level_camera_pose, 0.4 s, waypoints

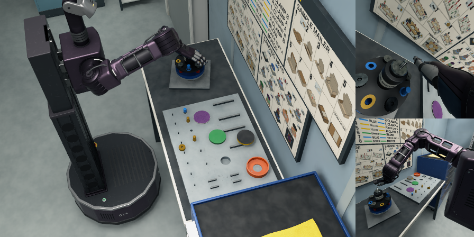R -44 1430 1476, 0 100 0, 100 0 -8, 23, tips 50 83 66, 21 114 89, 3 123 91, -14 114 89, -34 99 76. Base. Camera 1577, -5 78 62, 100 7 0
R489857619500600500600500492023t500500500i500500500m500500500r500500500l500500500 B500500500

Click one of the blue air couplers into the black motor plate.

R489857618500600500600500492000t470455503i494428517m502414475r506420469l515433480
